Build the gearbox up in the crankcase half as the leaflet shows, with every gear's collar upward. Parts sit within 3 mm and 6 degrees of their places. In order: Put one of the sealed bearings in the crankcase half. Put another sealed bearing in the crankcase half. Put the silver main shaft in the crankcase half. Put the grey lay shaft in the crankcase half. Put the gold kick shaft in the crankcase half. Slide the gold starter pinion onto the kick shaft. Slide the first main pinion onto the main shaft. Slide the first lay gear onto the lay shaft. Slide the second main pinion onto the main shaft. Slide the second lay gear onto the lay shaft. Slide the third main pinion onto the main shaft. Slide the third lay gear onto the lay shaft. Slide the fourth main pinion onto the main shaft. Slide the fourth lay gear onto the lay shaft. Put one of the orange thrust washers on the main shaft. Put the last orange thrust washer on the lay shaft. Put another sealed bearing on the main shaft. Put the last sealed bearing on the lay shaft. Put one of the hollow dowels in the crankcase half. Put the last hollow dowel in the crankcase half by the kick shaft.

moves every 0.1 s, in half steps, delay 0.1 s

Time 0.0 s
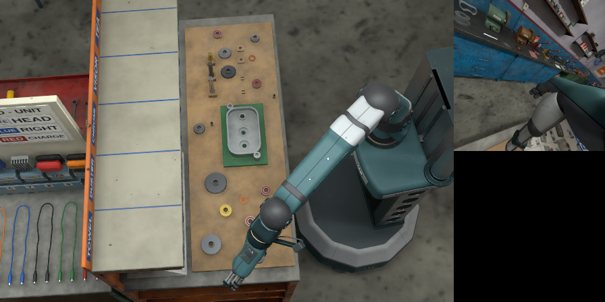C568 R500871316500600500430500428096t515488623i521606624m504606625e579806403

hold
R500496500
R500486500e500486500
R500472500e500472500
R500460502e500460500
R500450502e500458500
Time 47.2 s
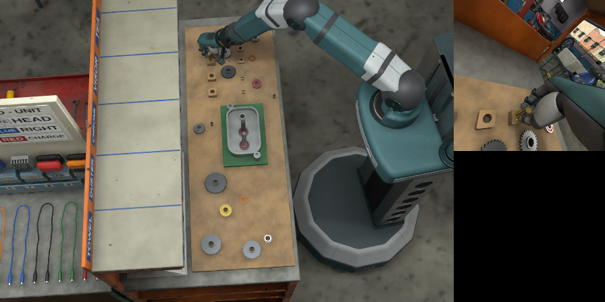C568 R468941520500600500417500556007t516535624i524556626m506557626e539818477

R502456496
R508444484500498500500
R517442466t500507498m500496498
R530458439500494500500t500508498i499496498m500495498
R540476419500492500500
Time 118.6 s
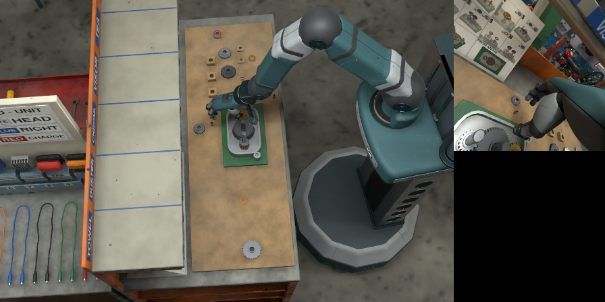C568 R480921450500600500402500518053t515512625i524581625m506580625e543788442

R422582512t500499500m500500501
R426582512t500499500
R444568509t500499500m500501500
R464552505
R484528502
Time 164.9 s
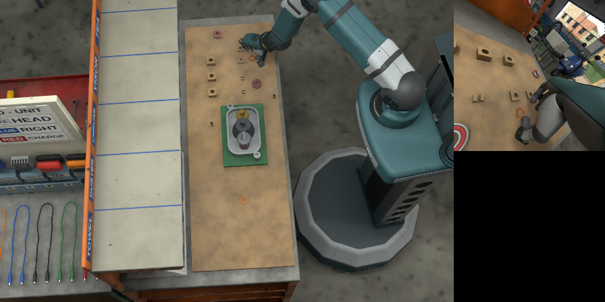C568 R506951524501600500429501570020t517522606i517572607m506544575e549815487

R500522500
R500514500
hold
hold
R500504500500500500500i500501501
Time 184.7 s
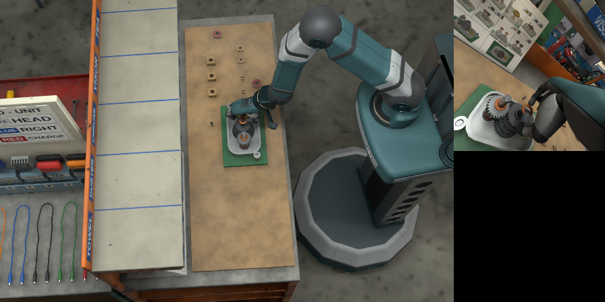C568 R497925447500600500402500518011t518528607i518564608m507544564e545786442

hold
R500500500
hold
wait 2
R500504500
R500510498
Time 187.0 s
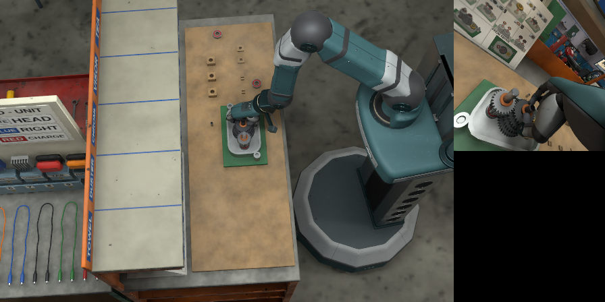C568 R497931447500600500402500518011t518528607i518564608m507544565e540792443

Ri499507500m500499504
Rt499497499m500500506
Rm500500506
Rm500500506
Ri500500499
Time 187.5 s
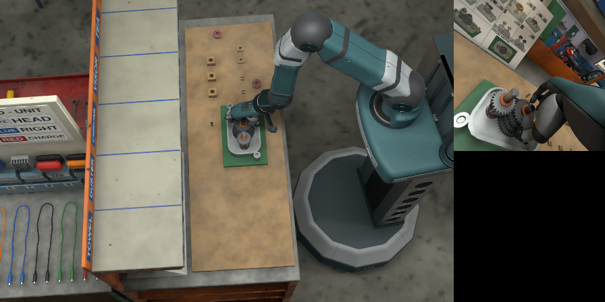C568 R497931447500600500402500518020t517522606i517572608m507544570e540792443

hold
hold
R500488500
R500474500
R502468500
R502470500
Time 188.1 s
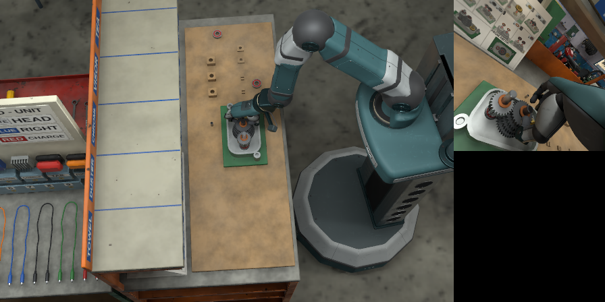C568 R497929447500600500402500518020t517522606i517571607m507543574e542789443

R500482500
hold
R500500500
hold
Ri500500501
Rt501498504i499504506m499500505
Rt501489513i501514515m499502521
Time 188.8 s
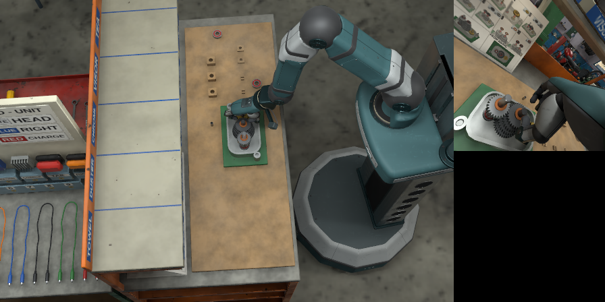C568 R497925447500600500402500518020t517522606i517572608m507543574e545786442

Rt500477517i501526516m498522542
Rt499470513i507526511m500555545
Rt499476505i506518502m501554530
Rt498487500i505508500m502538511
Rt499495499i502504499m501519500
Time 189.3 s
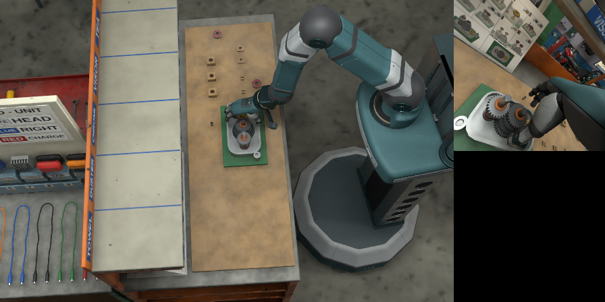C568 R497925447500600500402500518087t517493624i522602625m505587625e545786442

hold
hold
R500482502t500505501i501495500m500495499
R502466506500502500500t499511501i501489500m500489500
R507468528500508500500t499514501m500488500
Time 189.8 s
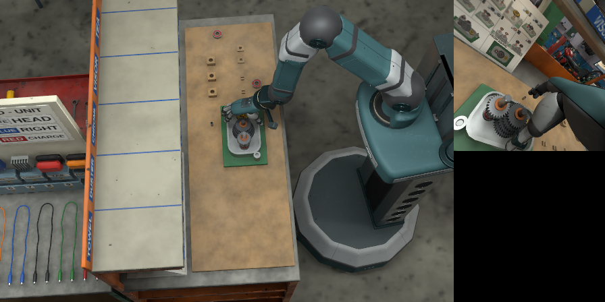C568 R497924448500600500402500518096t516489623i523602626m506604625e546785442

R513486554500514500500t500513500m500488500
R516514580500520500500t500512500i500492499m500488500
R520536594500524500500t500512500i500488500m500488500
R523550599500526500500t500506500i500488500m500494500
R523552599500526500500t500504500i500495500m500495500
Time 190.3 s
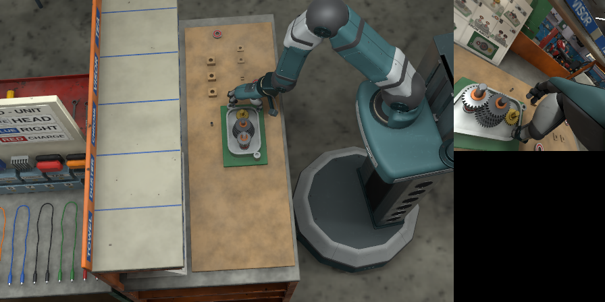C568 R501923462500600500405500531062t515509624i524586625m506585625e548785450

R525554601500526500500t500503500i500497500m500496500
R525554601502524500500t500501500m500499500
R525552599502524500500t500505500i499496500m500497500
R524550593502522500500t500501500i500499500m500499500
R518542572502516500500t500505500i500497500m500496500
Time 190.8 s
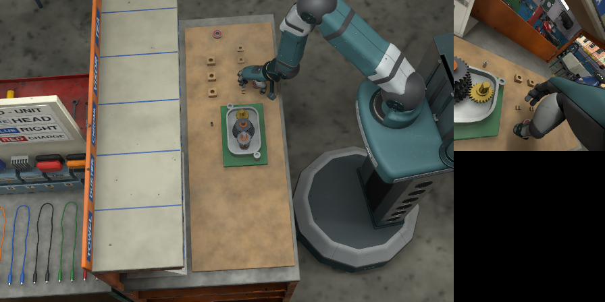C568 R507937486500600499414501552051t515514624i524578625m506580625e545797467

R513532548502510500500t500499500i500501500m501500500
R507518524t500499500m500501500
Ri500502500
R502500502
hold
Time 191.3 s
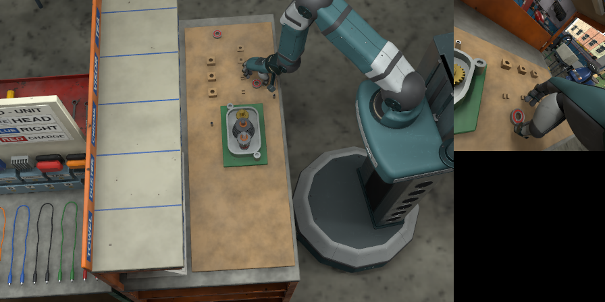C568 R509944497500600500419500559049t515515624i524578625m506579625e545804475

hold
hold
R500514500
R502528500
R502534500
R500532500
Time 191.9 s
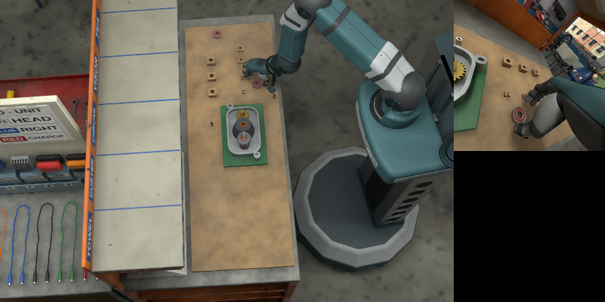C568 R510946497500600500419500559050t515514624i524579625m506579625e544806476

R500522500
R500514500
hold
hold
Rt500506500i500494500m500494500
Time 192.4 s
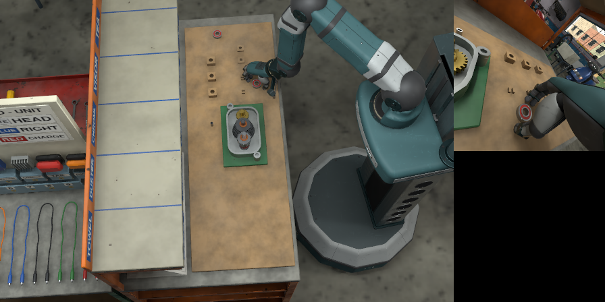C568 R510951497500600500419500559050t515514624i524579625m506579625e543811477

Rt500513500i500488500m500488500
Ri500488500m500488500
Rt500512500
R500502500t500505500i500495500m500495500
R500498500t500503499i500499500m500499500
R498492500t501507498i499497499m500498499
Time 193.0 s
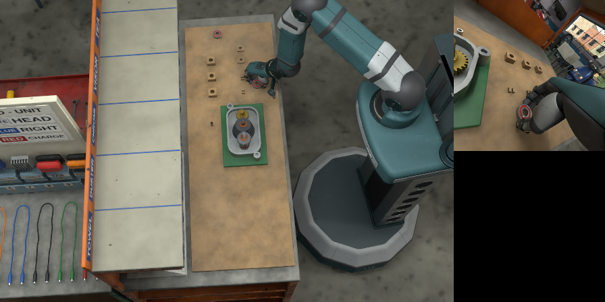C568 R510951497501600500419500559030t515523625i524568626m506567626e543811477

R498474496t501511497i499495498m500496498
R498454486500498500500
R493442460500492500500t501511498i499493499m500494498
R488440432500484500500i499493499
R486440412500480500500
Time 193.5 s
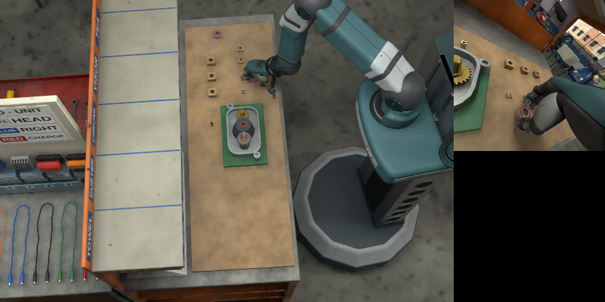C568 R509943493500600500417500557028t515524624i524567625m506567625e545803473

R484442404500478500500
R483442402500476500500
R481444400500474500500
R481444398498474500500
R481446396498474500500
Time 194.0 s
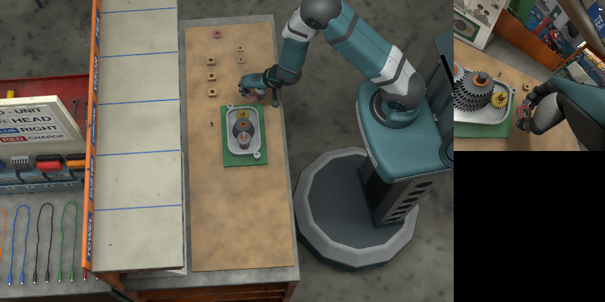C568 R505928470500600501408500539028t515524625i524567626m506566625e547789456

R481450394498472500500
R481458392498472500500
R479468394498472500500
R481482402498474498500
R486496428498482500500
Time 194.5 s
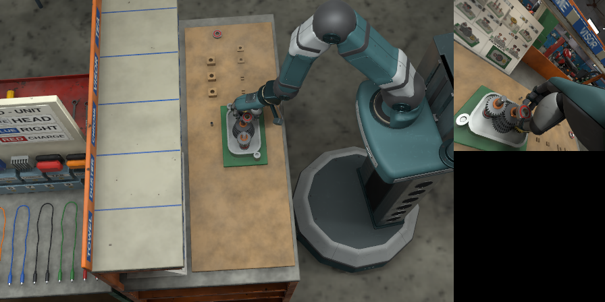C568 R500916445500600501401500516028t515524625i524567626m506566625e552779440

R493506456498490500500
R497508478
hold
hold
hold
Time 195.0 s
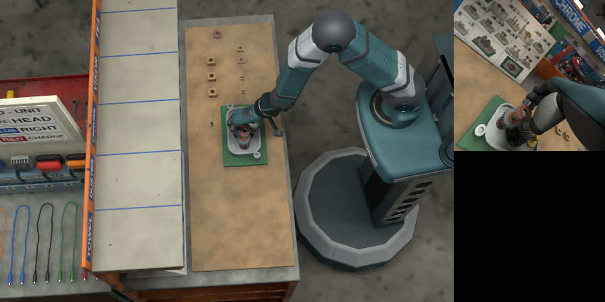C568 R498917435500600500400500507028t515524625i524567626m506566625e551779435

hold
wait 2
R496504500
R494510500
R496512502
R500510502
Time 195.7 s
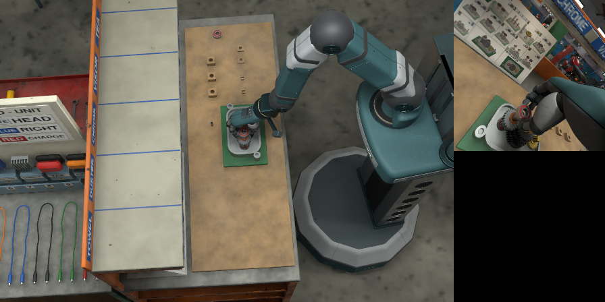C568 R497918435500600500400500507028t515524625i524567626m506566625e550780435

R502510500
R500510500
R498508500
hold
hold
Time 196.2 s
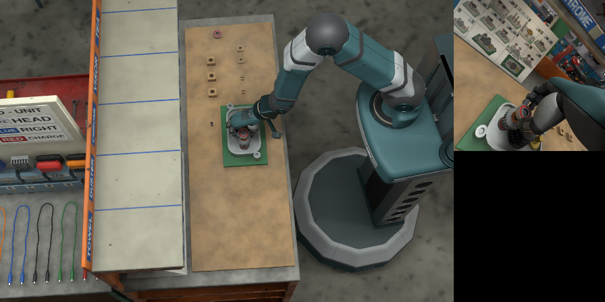C568 R497920435500600500400500507028t515524625i524567626m506566625e548782435

hold
R502512500
R502522500
R500530500
R498526500t500509498i499495499m500496499
R500518500t500503500i500498500m500499500
